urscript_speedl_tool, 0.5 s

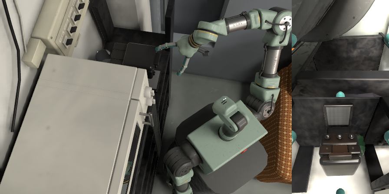R 49 1080 579, -50 87 6, -59 -28 -76, 142, tips 0 -82 147, 71 41 147, -70 41 147. L 29 2015 120, -8 99 9, 25 11 -96, 142, tips 0 82 147, 71 -41 147, -71 -41 147. Camera 2484, -7 94 34, 100 7 0

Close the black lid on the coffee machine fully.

speedl(in_tool([0.006, -0.003, -0.013, 0.00, 0.00, 0.00]), a=5) # right
rq_move(0) # right
set_thumb([0.000, 0.000, 0.000]) # right
set_index([0.000, 0.000, 0.000]) # right
set_middle([0.000, 0.000, 0.000]) # right
speedl(in_tool([0.000, 0.000, 0.000, 0.00, 0.00, 0.00]), a=5) # left
rq_move(0) # left
set_thumb([0.000, 0.000, 0.000]) # left
set_index([0.000, 0.000, 0.000]) # left
set_middle([0.000, 0.000, 0.000]) # left
